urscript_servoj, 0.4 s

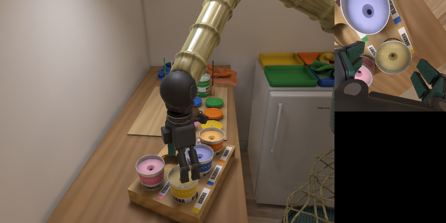R joints 122 -16 52 80 -43 -58 42, 666 336 963, 0 0 -100, -47 88 0, 104. Torso joints 634. Camera 555 854 1438, 23 -84 -49, -97 -22 -8
servoj([2.1356, -0.2753, 0.9102, 1.3896, -0.7473, -1.0092, 0.7268])
rq_move(17)
set_torso([0.634])

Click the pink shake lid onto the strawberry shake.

servoj([2.1746, -0.1377, 0.9020, 1.5258, -0.7935, -0.9928, 0.6549])
rq_move(8)
